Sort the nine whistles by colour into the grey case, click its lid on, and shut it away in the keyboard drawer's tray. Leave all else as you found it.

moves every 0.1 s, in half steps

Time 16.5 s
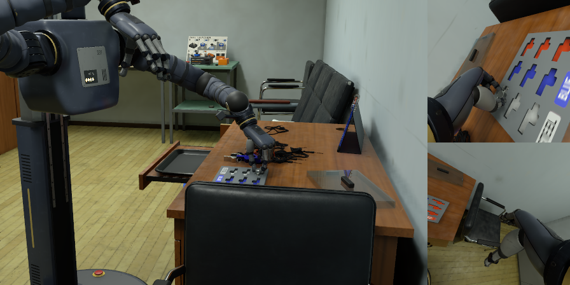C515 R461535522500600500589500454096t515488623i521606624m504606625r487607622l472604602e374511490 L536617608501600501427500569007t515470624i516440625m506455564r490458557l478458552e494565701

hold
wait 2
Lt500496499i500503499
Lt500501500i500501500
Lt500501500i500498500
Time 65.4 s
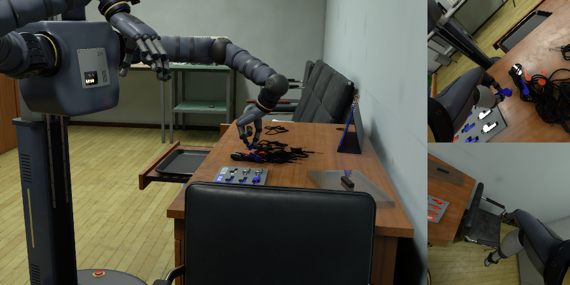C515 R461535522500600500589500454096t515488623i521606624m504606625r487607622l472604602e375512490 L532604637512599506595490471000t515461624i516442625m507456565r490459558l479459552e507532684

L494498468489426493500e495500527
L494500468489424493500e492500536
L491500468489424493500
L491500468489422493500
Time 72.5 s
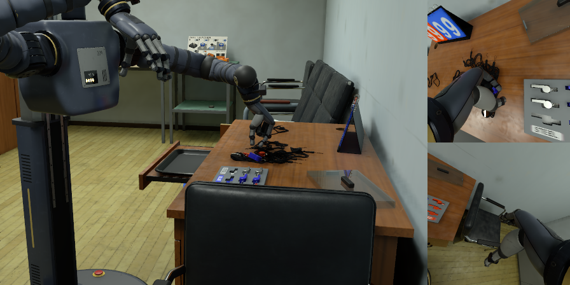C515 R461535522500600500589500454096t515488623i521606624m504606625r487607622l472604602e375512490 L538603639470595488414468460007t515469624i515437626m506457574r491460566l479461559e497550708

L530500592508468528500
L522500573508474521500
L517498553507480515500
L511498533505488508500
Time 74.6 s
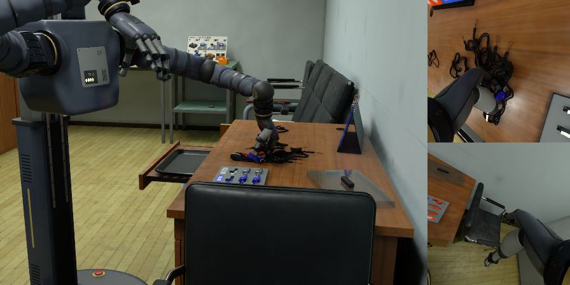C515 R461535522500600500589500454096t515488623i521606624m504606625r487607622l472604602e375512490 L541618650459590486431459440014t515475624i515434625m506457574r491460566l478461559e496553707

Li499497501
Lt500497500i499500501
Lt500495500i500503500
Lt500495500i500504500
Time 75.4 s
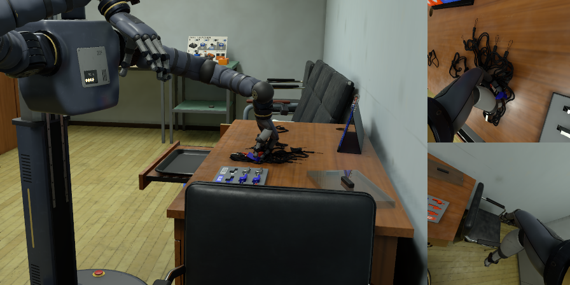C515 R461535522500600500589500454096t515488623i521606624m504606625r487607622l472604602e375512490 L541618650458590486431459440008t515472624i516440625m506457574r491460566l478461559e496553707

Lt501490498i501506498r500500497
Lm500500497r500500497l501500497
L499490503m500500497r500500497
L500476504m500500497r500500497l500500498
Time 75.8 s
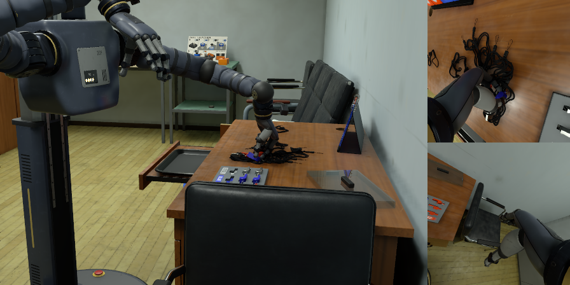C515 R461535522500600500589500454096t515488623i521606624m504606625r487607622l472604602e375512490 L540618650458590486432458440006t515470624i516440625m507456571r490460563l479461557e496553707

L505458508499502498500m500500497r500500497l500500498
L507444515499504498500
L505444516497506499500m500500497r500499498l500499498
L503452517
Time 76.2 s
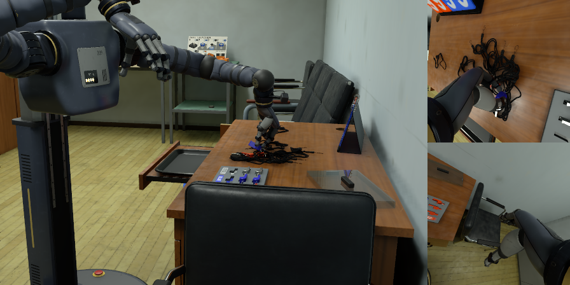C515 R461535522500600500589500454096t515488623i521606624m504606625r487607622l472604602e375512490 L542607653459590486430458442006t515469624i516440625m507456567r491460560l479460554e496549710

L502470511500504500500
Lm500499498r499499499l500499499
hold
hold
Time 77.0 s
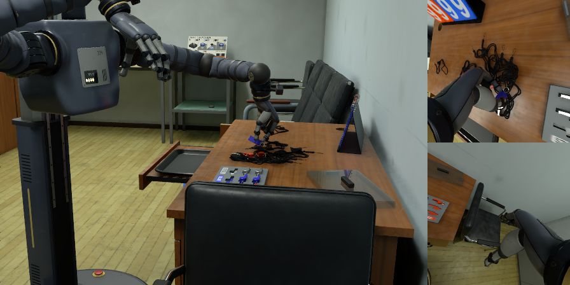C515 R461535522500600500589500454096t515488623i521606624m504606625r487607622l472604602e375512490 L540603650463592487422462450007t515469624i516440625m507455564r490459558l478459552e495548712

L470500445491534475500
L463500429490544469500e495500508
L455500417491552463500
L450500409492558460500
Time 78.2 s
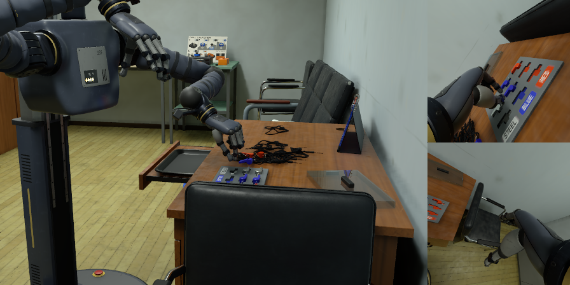C515 R461535522500600500589500454096t515488623i521606624m504606625r487607622l472604602e375511490 L515605598528596496423525559000t515462625i516445626m506456574r490459565l479461559e499558694

L476544458505516490500t500495500
L485544472t500497499i500504499
L491534482502502499500t501491497i501509497m500500498r500500497l500500498
L496518493m501500497l500500497
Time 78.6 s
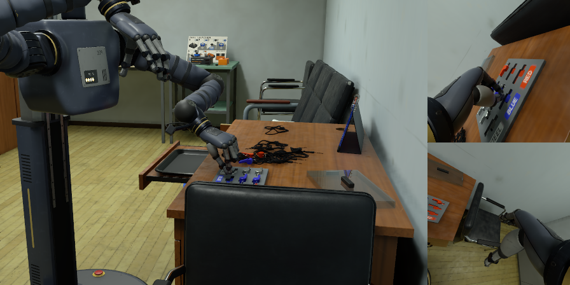C515 R461535522500600500589500454096t515488623i521606624m504606625r487607622l472604602e375511490 L511614591532595497429526566000t515459624i517448626m506456573r490460565l479461558e499564687

Lm501500497r500500497
Lm500500497r500500497l501499497
Lm500500497r500500497
Lm500500497r500500497l501499498
Lm500500497r500499497l500500498
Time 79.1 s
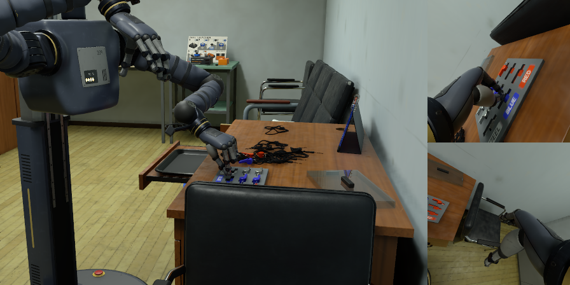C515 R461535522500600500589500454096t515488623i521606624m504606625r487607622l472604602e375511490 L511614591532595497429526566000t515459624i516448626m506456568r490460560l479460554e498565687

Lm500500497l500500498
Lm500500497r500499498l500499498
Lm500499498r500499499l500499499
Lr500499499
L500496500e504492500
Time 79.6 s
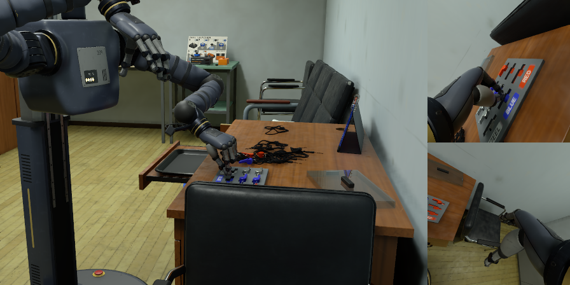C515 R461535522500600500589500454096t515488623i521606624m504606625r487607622l472604602e375511490 L511614591532595497429526566000t515459624i516448626m506455564r490458558l479459552e498565687

L501480502t500498499i500502499m500501502r500500501l501500502e507486500
L500462504498498501500t500509500i499491500m500500506r500501504l501502503e509480504
L503456512496488505500t500516500i498482500m500500506r500503505l500501504
L508464524494476509500t500515500i498484500m500500504r500501506l500501503
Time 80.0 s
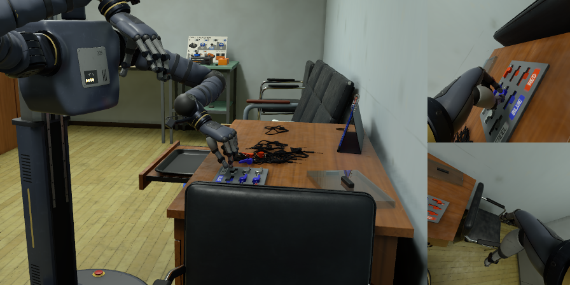C515 R461535522500600500589500454096t515488623i521606624m504606625r487607622l472604602e375512490 L511608592531595497427526563003t515466624i516440626m506456570r490460561l479460555e500561688

L514478538492460514500i499491500m500500502
L522490550490448518500i500497500m500500502r500500502l500500502
L528496560491436520500m500500502r500500502l500500502
L531498568493430523500r500500501e495504508
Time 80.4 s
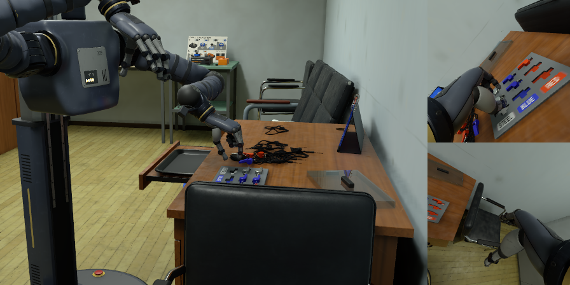C515 R461535522500600500589500454096t515488623i521606624m504606625r487607622l472604602e375512490 L515604603520598499407519530017t515475624i515431626m507456572r490460565l479460558e499563690

L532498570496426524500m500500501l500500501e498502504
L533500571499424522500m500501501l500500501e499504498
L532500570502424522500
L535498570506426520500e504494495
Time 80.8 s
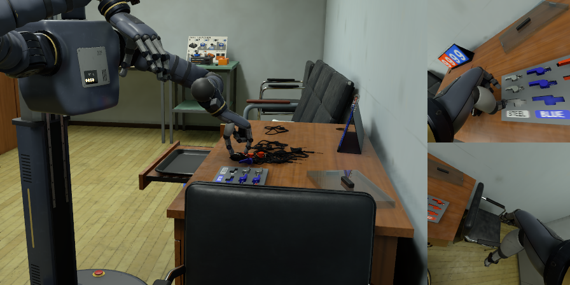C515 R461535522500600500589500454096t515488623i521606624m504606625r487607622l472604602e375512490 L521604618502600503403503476017t515475624i515430626m507457574r490460566l478461559e498563691

L535498570510426520500e523450495
L535496570513424520500e535412495
L534494569516426518500e532406491
L532494565518430517500e525414487
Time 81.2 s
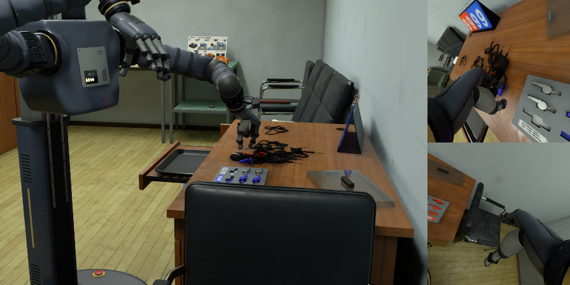C515 R461535522500600500589500454096t515488623i521606624m504606625r487607622l472604602e375511490 L527604631487599507426494433017t515476624i515430626m507457574r490460566l478461559e504549690

L527496558517438515500e518430484
L524496549515448512500e513448480
L515502535513464509500e508466483
L510504524509478506500e504480491
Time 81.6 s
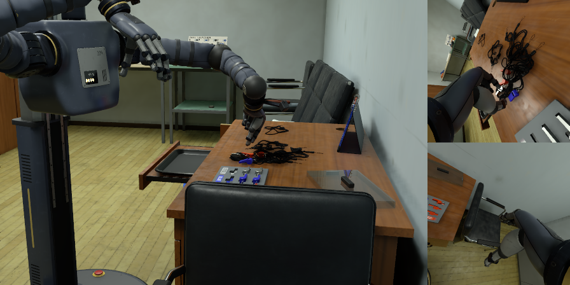C515 R461535522500600500589500454096t515488623i521606624m504606625r487607622l472604602e375512490 L532603644472596510463499407017t515476624i515430626m507457574r490460566l478461559e506537687

L506504513e504492491
L502502503503498501500
hold
L500500500500500500500
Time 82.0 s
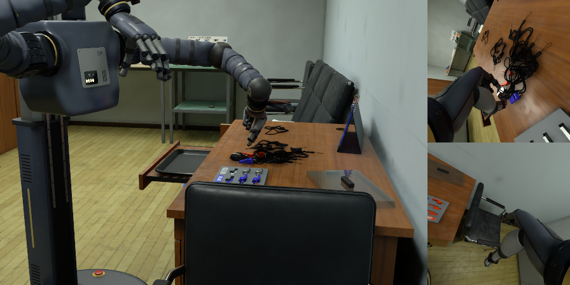C515 R461535522500600500589500454096t515488623i521606624m504606625r487607622l472604602e375512490 L533604645471595511467500406017t515476624i515430626m507457574r490460566l478461559e507536686

hold
hold
L507510496503500508500t500498500i500504499e503496482
L514520489505500516500t501494499i501508498m500500498r500500498l501500498e507494455
L522530482509502522500t500499500i500503500m499500500r499500500l501500500e509500428
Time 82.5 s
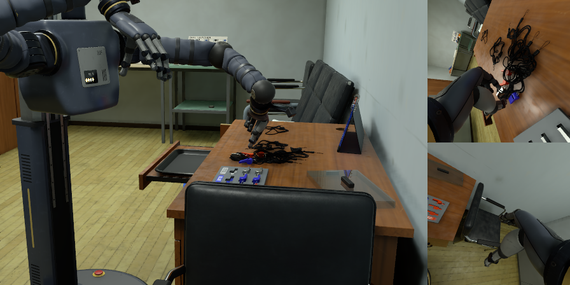C515 R461535522500600500589500454096t515488623i521606624m504606625r487607622l472604602e375511490 L534606645465593512467500405013t515473624i515434625m507457573r490460566l479461559e507536682

L523534483510502524500i500498501e506510423
L510538489506500517500r500500501e501510445
L493540500503500508500e498506475
L484536508e500508493
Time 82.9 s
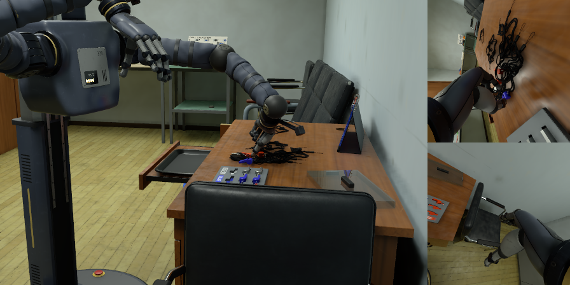C515 R461535522500600500589500454096t515488623i521606624m504606625r487607622l472604602e375512490 L536614642453587517467501406014t515474624i516433626m506457574r490460566l479461559e508538670

L482530509e499508506
L487524506
L492518503
hold
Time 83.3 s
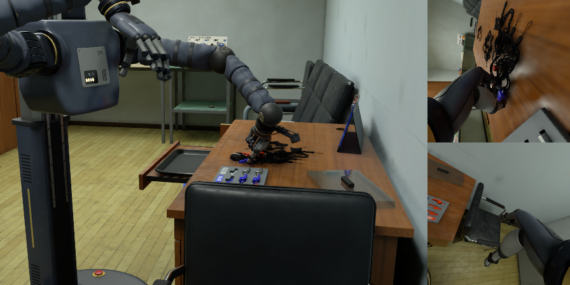C515 R461535522500600500589500454096t515488623i521606624m504606625r487607622l472604602e375512490 L533619644453587517467501406014t515474624i516433626m506457574r490460566l479461559e508539670

L497502499
hold
L498500501
Lt500496500i500505499
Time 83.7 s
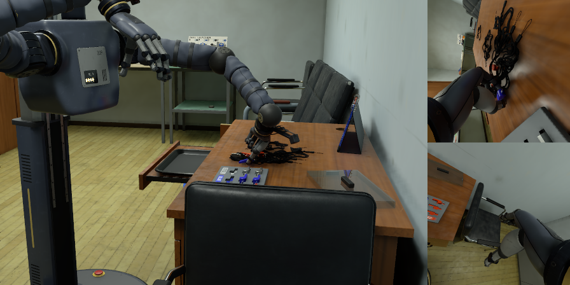C515 R461535522500600500589500454096t515488623i521606624m504606625r487607622l472604602e375512490 L533620644454587517467501406014t515474624i516433626m506457574r490460566l479461559e508540670

Lt500495500i500506499
Li500505500
Lt500496500i500503500
Lt500497500i500504500
Lt500501500i500501500
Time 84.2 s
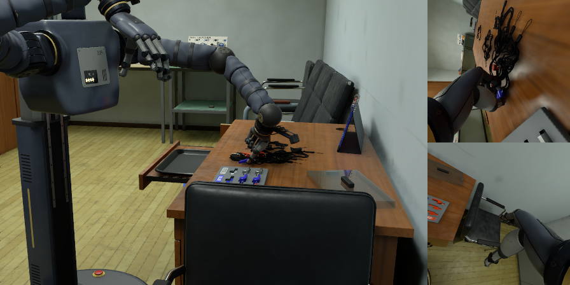C515 R461535522500600500589500454096t515488623i521606624m504606625r487607622l472604602e375512490 L533620644454587517467501406006t515469624i516438626m506457574r490460566l479461559e508540671

Lt500496499i500505499r500500499
Lt501491497i501510497m501500497r500500497l500500497
L500498500
L499486498499502498500m500500497r500500497
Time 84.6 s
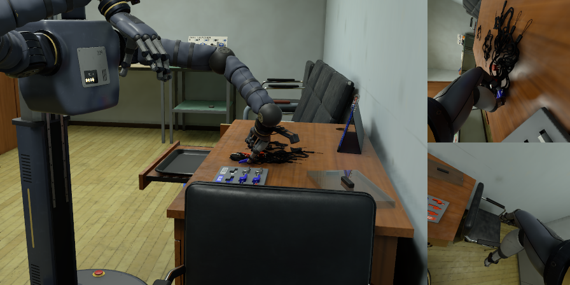C515 R461535522500600500589500454096t515488623i521606624m504606625r487607622l472604602e375512490 L533619644454587517466501406005t515468624i516440625m507457571r490460563l479461557e508540671

L497474495498504497500t501492498m500500497r500500497l501499498
L494464487491510489500m500500497r500500497l501499498
L490462480485518483500m500500497r500500497l500499498
L487464480485520483500
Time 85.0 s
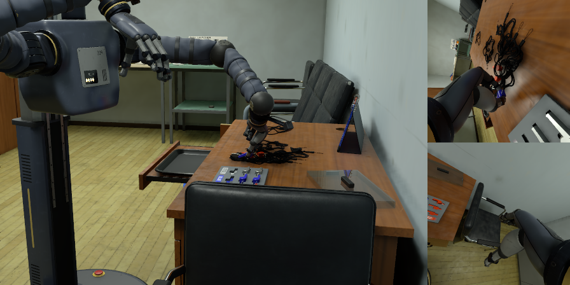C515 R461535522500600500589500454096t515488623i521606624m504606625r487607622l472604602e375512490 L531612641463592515457497410005t515468624i516440625m507456568r490460560l479459554e508534676

L488472481487518487500m500500497r500499497l500500498
L495484489493510493500
Lm500500497l500499498
hold
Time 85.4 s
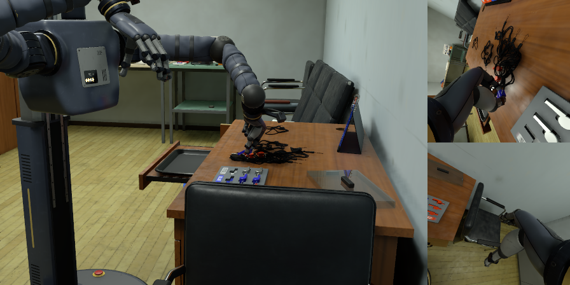C515 R461535522500600500589500454096t515488623i521606624m504606625r487607622l472604602e375512490 L531609639468594513452496413005t515468624i516440625m507456564r490459557l478459552e508531679

Lm500499498r499499499l500499499
hold
hold
L498498501490508504500r500498499l500500499
L498494501479518511500
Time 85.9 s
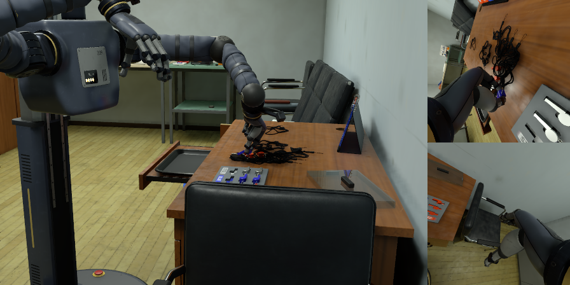C515 R461536522500600500589500454096t515488623i521606624m504606625r487607622l472604602e375512490 L530609638467594510448490415006t515468624i516440625m507455563r490457556l478458551e508531681

L497490502467530519500e490486563
L494492501454540522500e483488579
L494496501446544522500e474498594
L495500503438546522500
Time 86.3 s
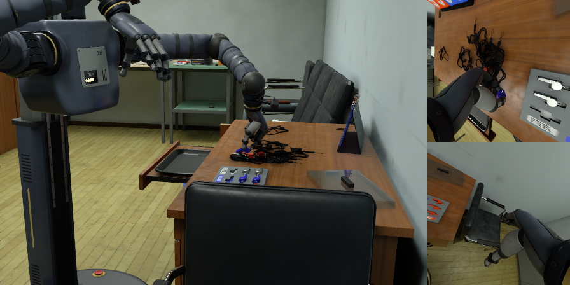C515 R461535522500600500589500454096t515488623i521606624m504606625r487607622l472604602e375512490 L529608638452587490431456443006t515468624i516440625m507455563r490457556l478458551e504529696

L495506503433546518500
L494508501431544515500
L492510503431540510500
L494510501432534508500
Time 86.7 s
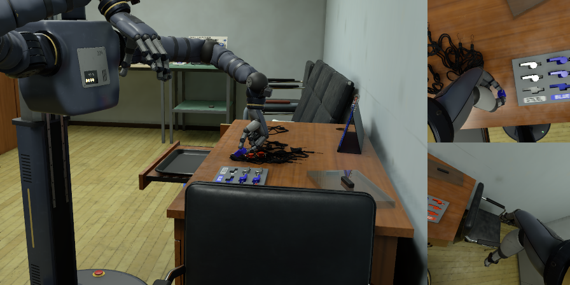C515 R461535522500600500589500454096t515488623i521606624m504606625r487607622l472604602e375512490 L527609637438573470426433488006t515468624i516440625m507455563r490457556l478458551e496534714

L497510502441526504500
L498512501454520503500
L498518501472510501500
L497524499487504501500e497508502
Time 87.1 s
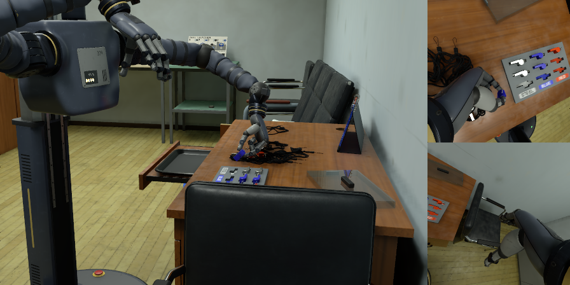C515 R461535522500600500589500454096t515488623i521606624m504606625r487607622l472604602e375512490 L526612637431559458429434523006t515468624i516440625m507455563r490457556l478458551e491539720

L498524501e502502496
L500520500
L500512500
hold
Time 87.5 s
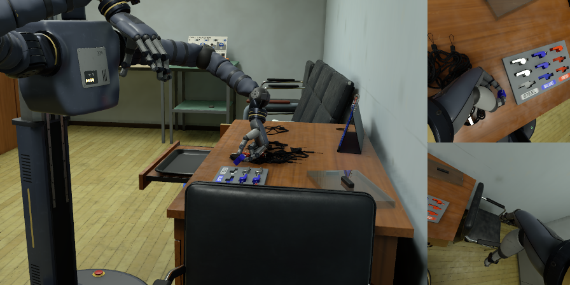C515 R461535522500600500589500454096t515488623i521606624m504606625r487607622l472604602e375512490 L526615637431558457429434524006t515468624i516440625m507455563r490457556l478458551e492540719

L500502500
hold
hold
hold
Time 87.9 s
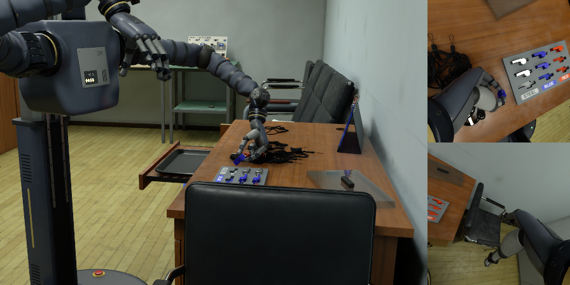C515 R461535522500600500589500454096t515488623i521606624m504606625r487607622l472604602e375512490 L526615637431558457429434524006t516468624i516440625m507455563r490457556l478458551e492540719

Lt500496499i501504499
Lt499500500i500500501
Lt500502500i500498500
Lt500503500i500498499
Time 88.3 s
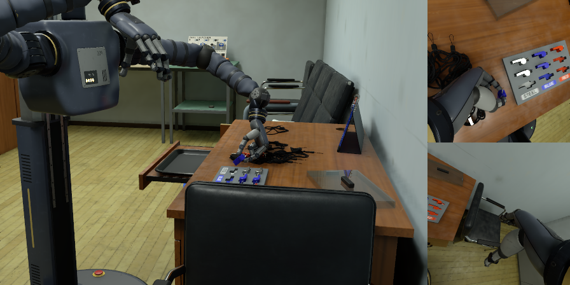C515 R461535522500600500589500454096t515488623i521606624m504606625r487607622l472604602e375512490 L526615637431558457429434524008t516470624i516438626m507455563r490457556l478458551e492540719

Lt500504500i500497499
Lt500505500i500493500m500500502r500501502l500501501
Li499494500m500503504r500500504l501503503
Lt499502500m500502507r500501505l500501504
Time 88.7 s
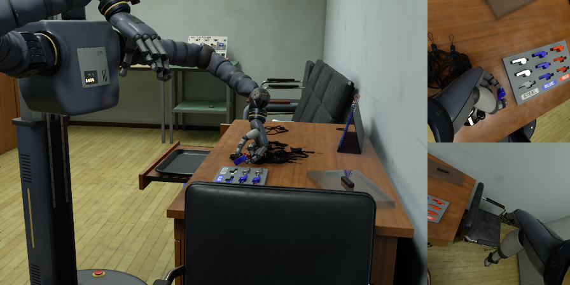C515 R461535522500600500589500454096t515488623i521606624m504606625r487607622l472604602e375512490 L526615637431558457429434524016t516475624i515432625m507457566r490457559l478460553e492540719

Lm500501507r500501503l501501503
Lm500499506r500503504l501501505
L506500499r500502504
L517498494l500500504
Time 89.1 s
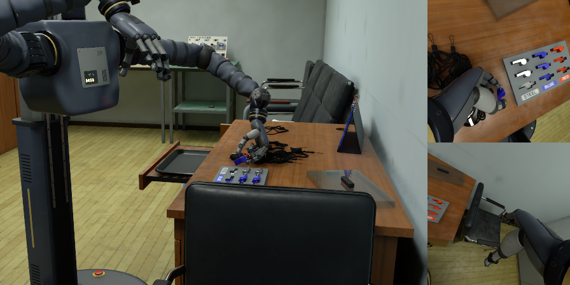C515 R461535522500600500589500454096t515488623i521606624m504606625r487607622l472604602e375512490 L527615637431558457429434524017t515475624i515431625m507457573r490460564l479461558e492540719

L525498491m499499501r500500502
L528498492r500500502
L524488492
L517468494m500500501
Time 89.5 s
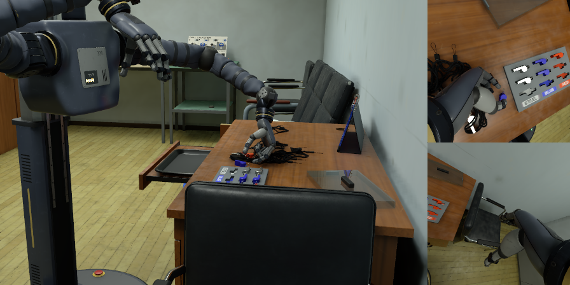C515 R461535522500600500589500454096t515488623i521606624m504606625r487607622l472604602e375512490 L532613635431558457429434524017t515475624i515431625m506456573r490460566l478461560e494541715

L511458495502498496500
L503460498509496492500
L496470500521492489500
L490482504532486483500
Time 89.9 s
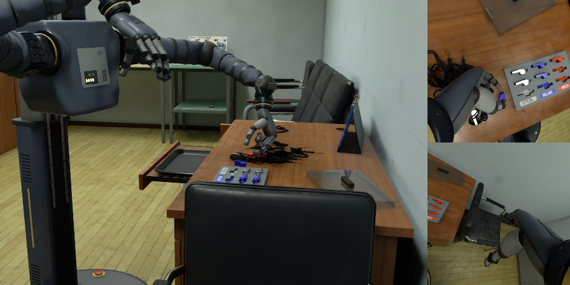C515 R461535522500600500589500454096t515488623i521606624m504606625r487607622l472604602e375512490 L533606635437567461424436514017t515475624i515431625m506457574r490460566l478461560e494537716

L485492507541478474500
L481494507547472466500
L478492507548468460500
L480492506547464459500e522478467
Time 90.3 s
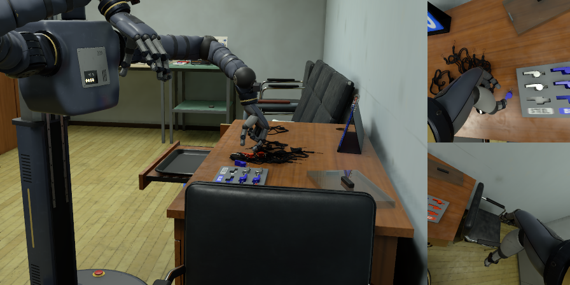C515 R461535522500600500589500454096t515488623i521606624m504606625r487607622l472604602e375512490 L530606637464591477411459478017t515475624i515431625m506457574r490460566l478461560e495532716

L480492506543464459500
L482494504538466459500
L483498506530470465500
L486500504521478473500
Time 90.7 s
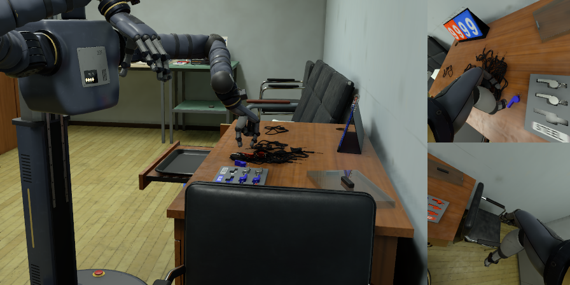C515 R461535522500600500589500454096t515488623i521606624m504606625r487607622l472604602e375511490 L528604639495600495413493450017t515475624i515431625m506457574r490460566l478461560e500530706

L489500502513486483500
L496500500506494491500
hold
hold
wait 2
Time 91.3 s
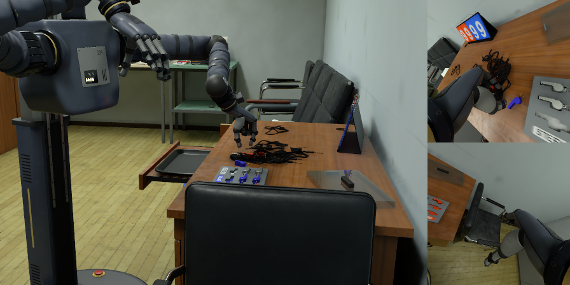C515 R461535522500600500589500454096t515488623i521606624m504606625r487607622l472604602e375511490 L527604640501600499415500447017t515475624i515431625m506457574r490460566l478461560e502531702

L496512486501500502500
L492526472501502502500
L492540472e513514464
L496548482500502500500
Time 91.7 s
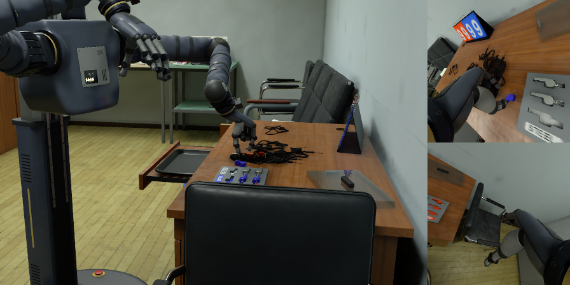C515 R461535522500600500589500454096t515488623i521606624m504606625r487607622l472604602e375511490 L526610635500600500415500447017t515475624i515431625m506457574r490460566l478461560e504533697

L496546490
L499540498
L500530500
L500522500
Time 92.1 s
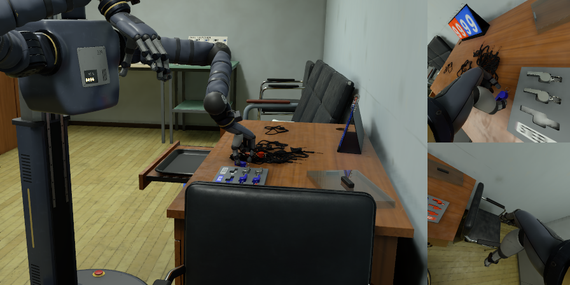C515 R461535522500600500589500454096t515488623i521606624m504606625r487607622l472604602e375511490 L526618634500600500415500448017t515475624i515431625m506457574r490460566l478461560e505537694

hold
hold
hold
Lt500496500i500504500
hold
